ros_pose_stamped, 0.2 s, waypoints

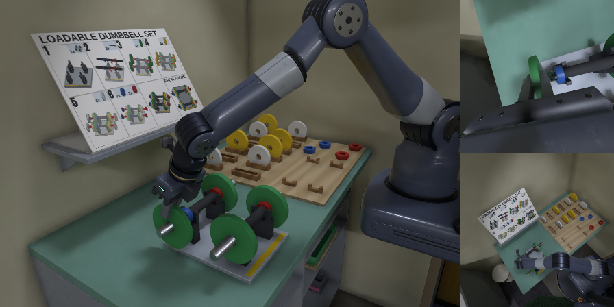R 520 418 124, 46 0 -89, 0 -100 0, 15. Base. Camera 29 863 517, 53 -76 -37, -83 -56 -3
pose: {position: {x: 0.5199, y: 0.4179, z: 0.1242}, orientation: {x: -0.972, y: 0.002, z: -0.234, w: 0.002}}
gripper: {position: 0.0150}
base: {forward: 0.0000, left: 0.0000, turn_left: 0.000}

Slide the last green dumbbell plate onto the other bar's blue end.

pose: {position: {x: 0.5206, y: 0.4063, z: 0.1282}, orientation: {x: -0.972, y: -0.002, z: -0.233, w: 0.000}}
gripper: {position: 0.0000}
base: {forward: 0.0000, left: 0.0001, turn_left: 0.000}
